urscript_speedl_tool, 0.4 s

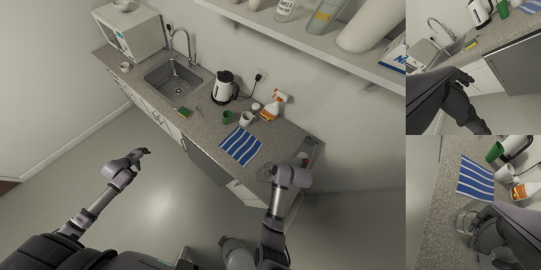R 394 774 104, 26 90 -34, -20 39 90, 12, tips 15 34 124, 22 61 125, 5 60 125, -11 40 66, -27 38 59. L -367 825 218, 0 100 0, -29 0 -96, 96, tips 15 12 123, 26 -105 124, 5 -106 125, -16 -106 122, -40 -102 103. Base. Camera 899, 0 90 43, 100 0 0

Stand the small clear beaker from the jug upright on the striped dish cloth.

speedl(in_tool([0.010, 0.023, 0.051, -0.01, 0.00, 0.00]), a=5) # right
rq_move(223) # right
set_thumb([0.000, 0.000, 0.000]) # right
set_index([0.000, 0.000, 0.000]) # right
set_middle([0.000, 0.000, 0.000]) # right
set_ring([0.000, 0.000, 0.000]) # right
set_little([0.000, 0.000, 0.000]) # right
speedl(in_tool([0.000, 0.000, 0.000, 0.00, 0.00, 0.00]), a=5) # left
rq_move(0) # left
set_thumb([0.000, 0.000, 0.000]) # left
set_index([0.000, 0.000, 0.000]) # left
set_middle([0.000, 0.000, 0.000]) # left
set_ring([0.000, 0.000, 0.000]) # left
set_little([0.000, 0.000, 0.000]) # left
set_base([0.000, 0.000, 0.000])
